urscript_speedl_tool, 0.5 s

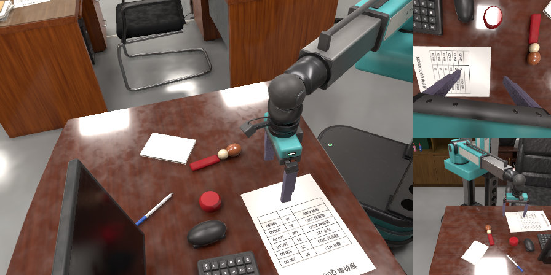R 131 709 576, 0 100 1, -17 -1 99, 128. Camera 1570, -5 70 72, 100 7 0

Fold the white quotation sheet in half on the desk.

speedl(in_tool([-0.057, -0.191, 0.042, -0.01, -0.01, -0.25]), a=5)
rq_move(0)
